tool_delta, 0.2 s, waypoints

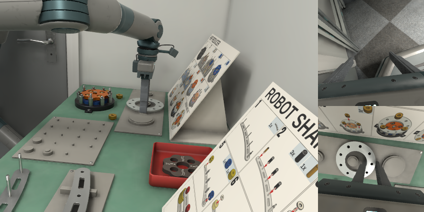R -23 347 916, 0 100 0, -5 0 -100, 31. L -389 920 1063, 44 89 -12, -25 -1 -97, 128. Camera 1218, 3 35 94, 100 -8 0

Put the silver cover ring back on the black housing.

R498500472500500500469 L500500500500500500500
